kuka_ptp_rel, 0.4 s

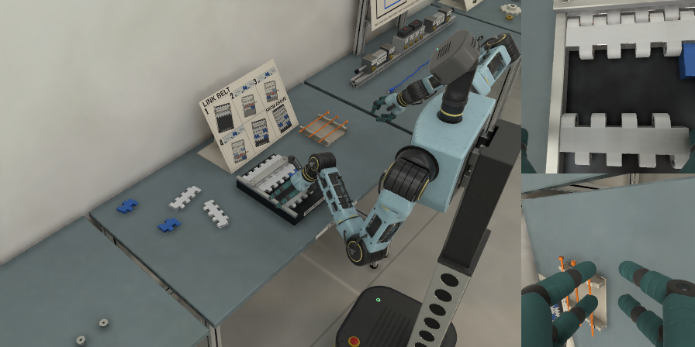R joints 41 110 -80 132 -158 31 80, 392 -435 108, 63 -11 -77, -76 13 -64, 20, tips 19 -18 131, 19 18 131, -19 18 131, -19 -18 131. L joints 6 11 -29 116 -2 -90 109, 478 119 66, 51 0 -86, -18 -98 -11, 112, tips 19 83 120, 19 -83 121, -19 -83 120, -19 84 120. Torso joints 788. Base. Camera -154 1258 1327, 41 -62 -67, -83 -55 0

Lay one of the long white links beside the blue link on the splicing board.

R: PTP_REL {A1 0.03, A2 0.03, A3 -0.07, A4 0.04, A5 -0.11, A6 -0.01, A7 0.08}
R: GRIP(20.0)
L: PTP_REL {A1 -2.58, A2 -0.02, A3 -1.79, A4 3.60, A5 -2.19, A6 -1.48, A7 1.34}
